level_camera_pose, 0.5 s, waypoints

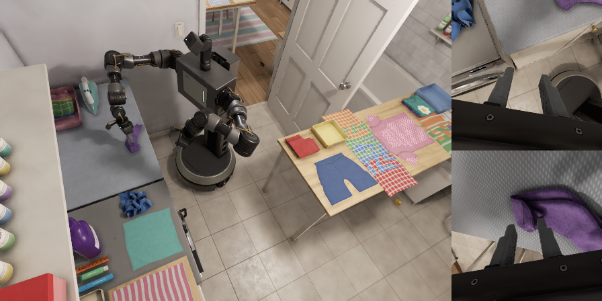R -466 1323 941, 20 95 -25, -59 32 74, 31. L -163 1168 802, -50 87 -1, 14 9 99, 38. Base. Camera 2238, 8 83 56, 100 -9 0
R383831485520595475441532574031 L459792450450587499514509599038 B500500500

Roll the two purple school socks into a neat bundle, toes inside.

R388832479499600501436499577034
